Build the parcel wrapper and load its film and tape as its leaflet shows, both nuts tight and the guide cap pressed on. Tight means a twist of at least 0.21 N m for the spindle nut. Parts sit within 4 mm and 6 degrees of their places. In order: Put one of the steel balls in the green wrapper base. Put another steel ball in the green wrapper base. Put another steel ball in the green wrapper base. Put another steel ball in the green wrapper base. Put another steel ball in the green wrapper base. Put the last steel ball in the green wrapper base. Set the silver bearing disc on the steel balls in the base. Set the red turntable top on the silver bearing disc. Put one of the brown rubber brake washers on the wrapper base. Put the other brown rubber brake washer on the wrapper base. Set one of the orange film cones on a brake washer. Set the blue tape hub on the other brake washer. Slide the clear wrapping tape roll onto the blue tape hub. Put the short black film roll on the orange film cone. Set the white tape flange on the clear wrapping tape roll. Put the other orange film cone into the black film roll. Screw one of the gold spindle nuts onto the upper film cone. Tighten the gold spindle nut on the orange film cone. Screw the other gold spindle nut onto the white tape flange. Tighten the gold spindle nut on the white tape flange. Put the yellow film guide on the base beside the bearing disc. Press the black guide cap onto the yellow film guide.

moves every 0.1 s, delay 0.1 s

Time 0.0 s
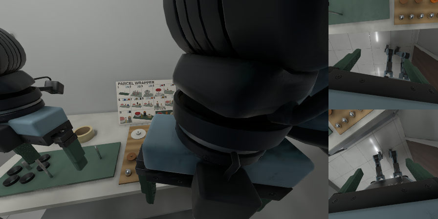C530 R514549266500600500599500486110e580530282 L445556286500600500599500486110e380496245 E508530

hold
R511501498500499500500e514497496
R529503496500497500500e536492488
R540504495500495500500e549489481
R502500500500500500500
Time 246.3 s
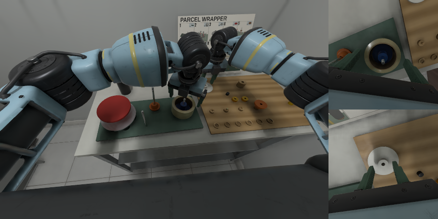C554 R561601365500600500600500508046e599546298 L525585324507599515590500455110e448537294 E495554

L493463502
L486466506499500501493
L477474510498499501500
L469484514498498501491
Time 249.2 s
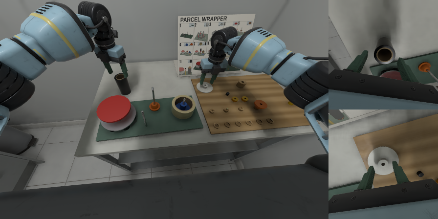C554 R561601365500600500600500508046e599546298 L449583359500600500594500465076e416536290 E495554

L502504500500505500500
L502505500e501497501
L501503500500502500500e500495500
hold
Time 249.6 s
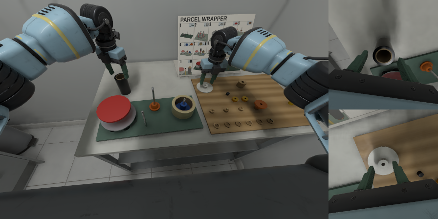C554 R561601365500600500600500508046e599546298 L449584359500600500592500460076e416535290 E495554

hold
hold
L500500500500500500493
hold
L500500500500500500493
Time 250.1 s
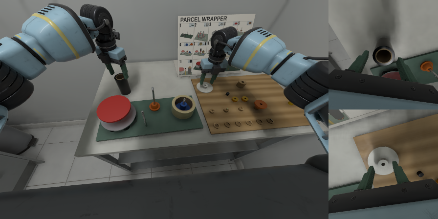C554 R561601365500600500600500508046e599546298 L449584359500600500592500460069e416535290 E495554

L500500500500500500493
L500500500500500500493
L500500500500500500493
L500500500500500500493
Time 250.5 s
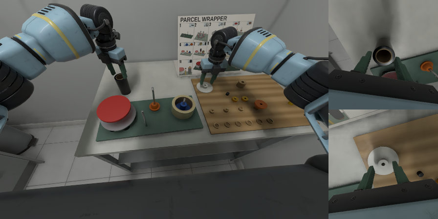C554 R561601365500600500600500508046e599546298 L449584359500600500592500460055e416535290 E495554

L500500500500500500493
L500500500500500500493
L500500500500500500493
L500500500500500500493
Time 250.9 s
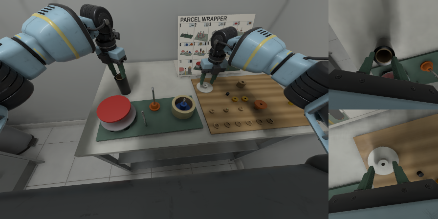C554 R561601365500600500600500508046e599546298 L449584359500600500592500460041e416535290 E495554

L500500500500500500493
L500500500500500500493
L500500500500500500493
L500500500500500500493
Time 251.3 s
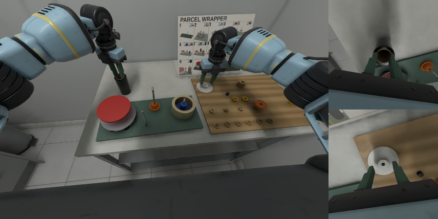C554 R561601365500600500600500508046e599546298 L449584359500600500592500460027e416535290 E495554

L500500500500500500493
L500500500500500500493
L500500500500500500493
L500500500500500500494
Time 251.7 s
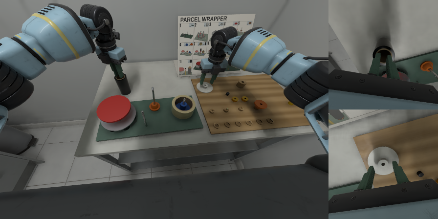C554 R561601365500600500600500508046e599546298 L449584359500600500592500460013e416535290 E495554

L500500500500500500495
L500500500500500500497
L500500500500500500497
hold
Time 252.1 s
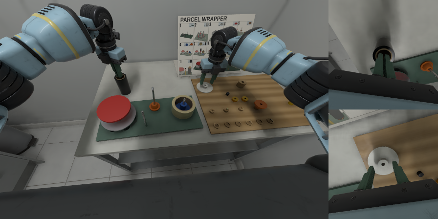C554 R561601365500600500600500508046e599546298 L449584359500600500592500460000e416535290 E495554

hold
L501500500500498500540
L501500500500495500540
L500500500500494500540
L500500500500495500540
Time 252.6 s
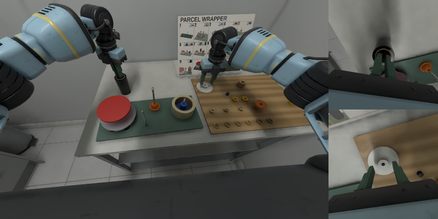C554 R561601365500600500600500508046e599546298 L449584359500600500593500464024e416535290 E495554

L500500500500495500540
L500500500500494500531
L500500500500494500500
L500499500500495500500
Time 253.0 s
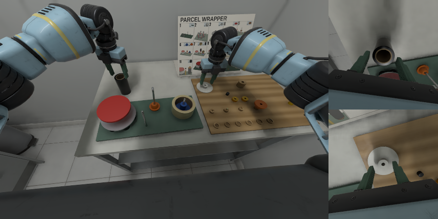C554 R561601365500600500600500508046e599546298 L449584359500600500596500472076e416535290 E495554

L500499500500497500500
hold
hold
L500502500
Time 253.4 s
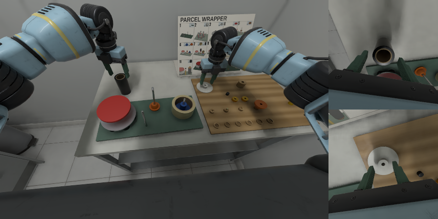C554 R561601365500600500600500508046e599546298 L449584359500600500597500476076e416535290 E495554

L501504500
L501506501
L501506501
L500506501
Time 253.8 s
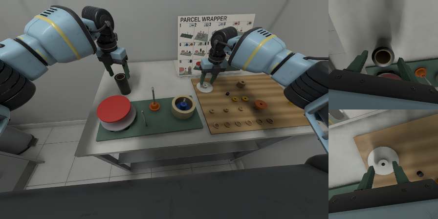C554 R561601365500600500600500508046e599546298 L450586359500600500597500476076e417536290 E495554

L500506501
L501507500
L501506500
L500505500
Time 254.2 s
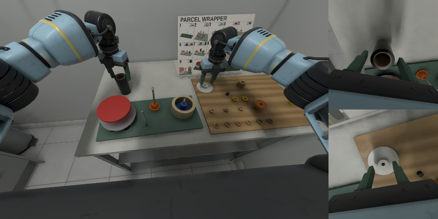C554 R561601365500600500600500508046e599546298 L450589359500600500597500476076e417538290 E495554

L500505500
L499506500
L499506500
L500506500
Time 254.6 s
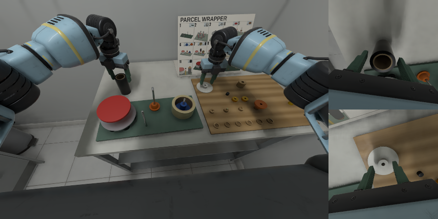C554 R561601365500600500600500508046e599546298 L450591359500600500597500476076e417539290 E495554

L501506500
L500506500
L500506500
L500506500
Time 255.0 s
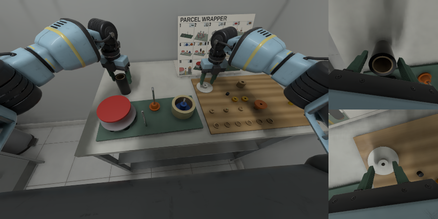C554 R561601365500600500600500508046e599546298 L450594359500600500597500476076e417540290 E495554

L500505500
L500504500
hold
L500501500
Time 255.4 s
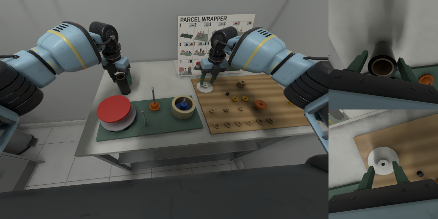C554 R561601365500600500600500508046e599546298 L450596359500600500597500476076e417541290 E495554

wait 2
L499500500500500500493
hold
L500500500500500500493
L501500500500500500493
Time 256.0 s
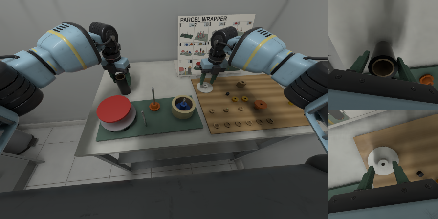C554 R561601365500600500600500508046e599546298 L450596359500600500597500476068e417541290 E495554

hold
L500500500500500500493
hold
L500500500500500500493
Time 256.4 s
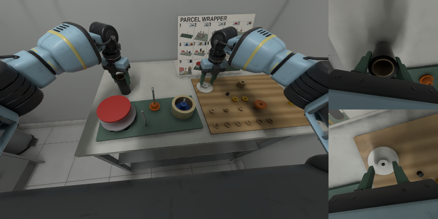C554 R561601365500600500600500508046e599546298 L450596359500600500597500476058e417541290 E495554

hold
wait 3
L500491500
L500481499
L501470499
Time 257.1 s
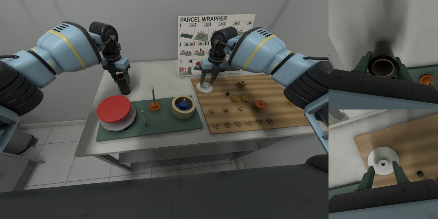C555 R561601365500600500600500508046e599546298 L450593359500600500597500476057e417539290 E495554

L501464498
L501461498
L502462498
L504464498
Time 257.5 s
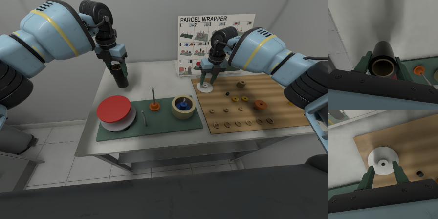C554 R561601365500600500600500508046e599546298 L450578359500600500597500476057e417531290 E495554

L507464497
L510466493
L515469488500501500500
L520475485500502500500
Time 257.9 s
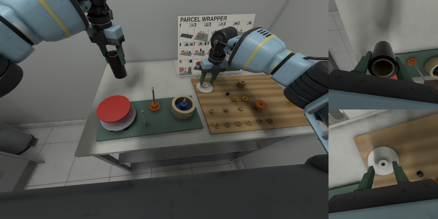C554 R561601365500600500600500508046e599546298 L454563356500600500597500476057e419524289 E495554

L524479484500503500500
L527483482500503500500
L528485481500502500500
L528488480500503499500e504490499
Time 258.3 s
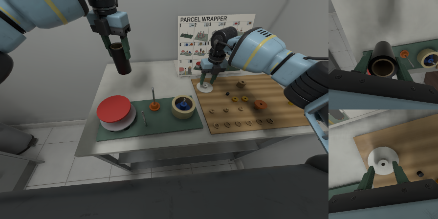C554 R561601365500600500600500508046e599546298 L464554349499600501596501472057e421520289 E495554

L529492479500504499500e504486498
L530495479500504500500e506489498
L530498478499504500500e508494500
L530499477499504500500
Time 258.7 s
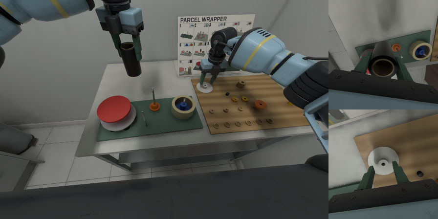C554 R561601365500600500600500508046e599546298 L477552340500600501594501467057e424516289 E495554

L529498477500504500500
L529503478500504500500
L526507481500504499500
L515511489
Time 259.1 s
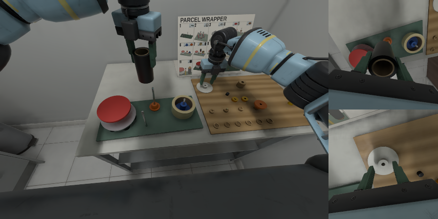C554 R561601365500600500600500508046e599546298 L490553330500600501592501461057e427516289 E495554

L504512496
L500508500
L500503500
L500500500
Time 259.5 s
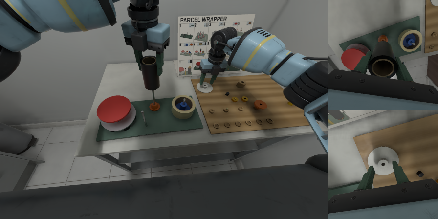C554 R561601365500600500600500508046e599546298 L492557328501600501592500460057e427518290 E495554

hold
L499500500
L499505500
L500512499
L500519500
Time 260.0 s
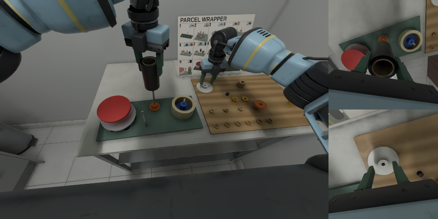C554 R561601365500600500600500508046e599546298 L492558328500600501592500460057e427520290 E495554

L500522500
L500524500
L500523500
L500523500
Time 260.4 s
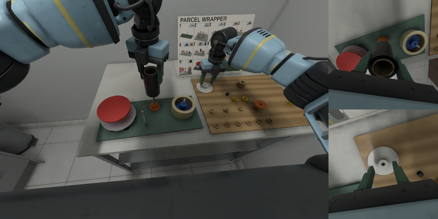C554 R561601365500600500600500508046e599546298 L492568328500600501592500460057e425525291 E495554

L500523499
L501524500
L501522500
L500517500
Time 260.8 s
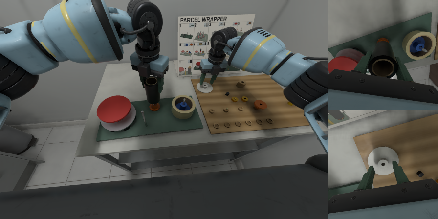C554 R561601365500600500600500508046e599546298 L492578328500600501592500460057e425530292 E495554

L499511500
L500505500
hold
hold
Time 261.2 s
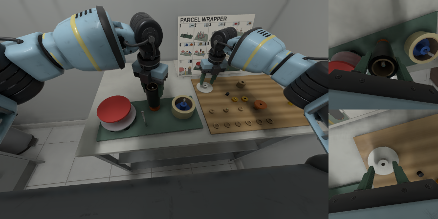C554 R561601365500600500600500508046e599546298 L492583328500600501592500460057e424532292 E495554

L500500500
hold
L500502501
L499504501
L499505500
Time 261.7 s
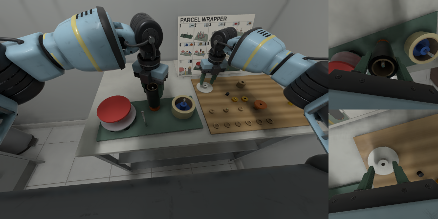C554 R561601365500600500600500508046e599546298 L492583329500600501592500460057e424533292 E495554

L500505500
L500505500
L500505500
L499505500
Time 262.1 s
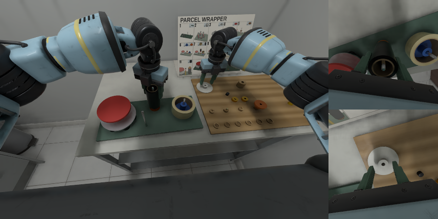C554 R561601365500600500600500508046e599546298 L492586329500600501592500460057e424534292 E495554

L499505500
L500505500
L500504500
L501503500e501497500
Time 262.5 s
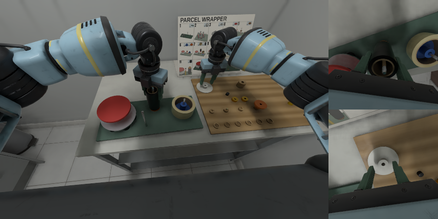C554 R561601365500600500600500508046e599546298 L492588329500600501592500460057e424535292 E495554

L500502500
L500501500
L500502500
L500502500
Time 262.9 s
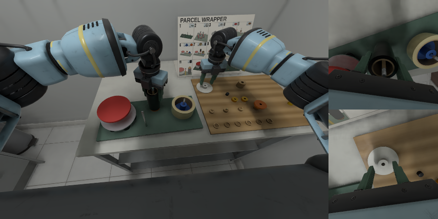C554 R561601365500600500600500508046e599546298 L492589329500600501592500460057e424535292 E495554

L500502500
L500502500
L500502500
L500503500
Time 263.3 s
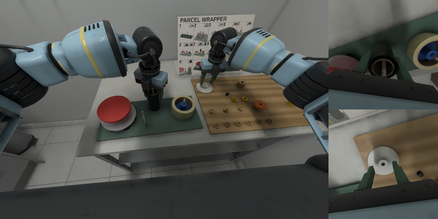C554 R561601365500600500600500508046e599546298 L492590329500600501592500460057e424535292 E495554

L500504500
hold
L500500500
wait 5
L500500500500500500519
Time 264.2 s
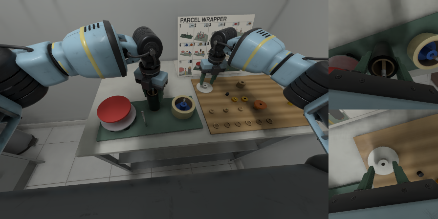C554 R561601365500600500600500508046e599546298 L492590329500600501592500460057e424535292 E495554

hold
hold
hold
hold
